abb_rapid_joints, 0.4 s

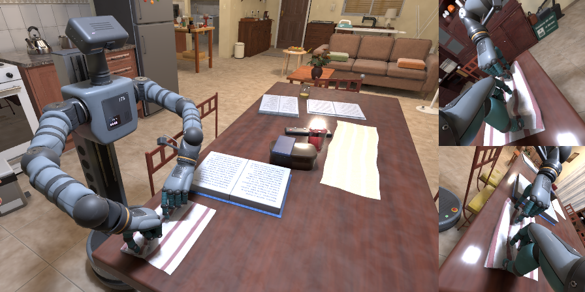R joints 87 46 -84 41 122 -89 -90, 520 -307 16, 3 -1 -100, 11 99 0, 20, tips 15 21 124, 15 70 125, 6 43 73, -10 41 65, -21 39 59. L joints 84 -4 -82 49 103 -54 -34, 509 -172 20, 2 -11 -99, -17 98 -11, 42, tips 16 -8 125, 15 -87 126, 6 -43 74, -10 -40 66, -21 -39 60. Torso joints 559. Camera 906 -600 568, -42 75 -50, 87 50 1
T_ROB_R: MoveAbsJ [86.9,45.8,-83.7,40.5,122.1,-88.8,-89.8], vmax, fine, tool0;
T_ROB_R: g_MoveTo 20.4;
T_ROB_R: Set_thumb [14.8,21.3,124.1];
T_ROB_R: Set_index [15.5,70.3,124.7];
T_ROB_R: Set_middle [6.4,43.1,72.9];
T_ROB_R: Set_ring [-9.6,40.7,64.9];
T_ROB_R: Set_little [-21.2,38.9,58.8];
T_ROB_L: MoveAbsJ [84.3,-3.9,-82.1,49.4,102.8,-54.4,-34.1], vmax, fine, tool0;
T_ROB_L: g_MoveTo 42.0;
T_ROB_L: Set_thumb [15.5,-8.3,124.6];
T_ROB_L: Set_index [15.0,-87.5,125.5];
T_ROB_L: Set_middle [6.2,-43.2,74.1];
T_ROB_L: Set_ring [-9.6,-40.5,66.0];
T_ROB_L: Set_little [-21.1,-38.9,59.8];
Set_torso [559.4];

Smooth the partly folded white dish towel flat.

T_ROB_R: MoveAbsJ [86.8,45.7,-83.6,40.3,122.2,-88.8,-90.0], vmax, fine, tool0;
T_ROB_R: g_MoveTo 20.3;
T_ROB_R: Set_thumb [14.6,20.9,124.1];
T_ROB_R: Set_index [15.5,70.1,124.7];
T_ROB_R: Set_middle [6.4,43.2,73.1];
T_ROB_R: Set_little [-20.9,38.9,58.9];
T_ROB_L: MoveAbsJ [83.7,-0.9,-81.7,52.2,102.6,-54.5,-34.4], vmax, fine, tool0;
T_ROB_L: g_MoveTo 44.7;
T_ROB_L: Set_thumb [14.5,-4.7,124.1];
T_ROB_L: Set_index [14.9,-88.2,125.0];
T_ROB_L: Set_middle [6.1,-43.1,74.8];
T_ROB_L: Set_ring [-9.6,-40.1,66.5];
T_ROB_L: Set_little [-20.8,-38.9,59.9];
